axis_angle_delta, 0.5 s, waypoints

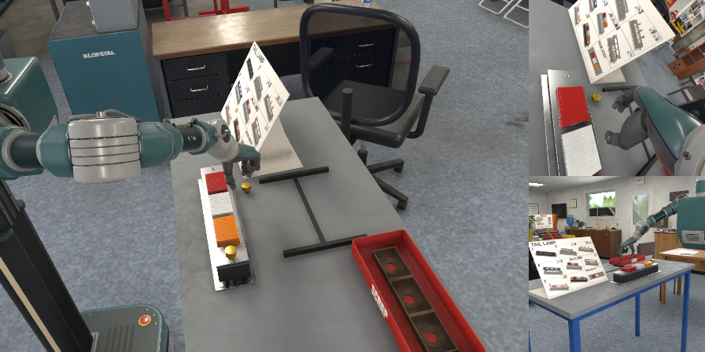R 545 3 124, 0 -1 -100, 62 78 -1, 46, tips 15 16 124, 24 77 125, 7 77 125, -10 40 66, -21 39 59. Base. Camera 548 -892 828, 5 78 -62, 99 -11 -5

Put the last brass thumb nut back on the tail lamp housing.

position: 1.0 4.9 -0.2; rotation: 0.01 0.01 1.00 37.6; gripper: 4.6; thumb: -0.1 0.0 0.0; index: 0.0 0.0 0.0; middle: 0.0 0.0 0.0; little: 0.0 0.0 0.0
base: 0.0 0.0 0.0
